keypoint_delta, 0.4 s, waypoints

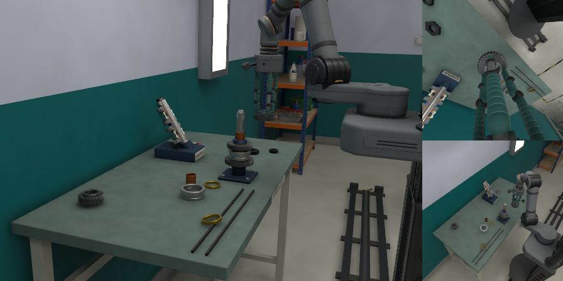R 205 274 1521, 0 100 0, 90 0 -43, 46. Base. Camera 516, 1 25 97, 100 -2 0

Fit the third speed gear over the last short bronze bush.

R449434470507500496491500504
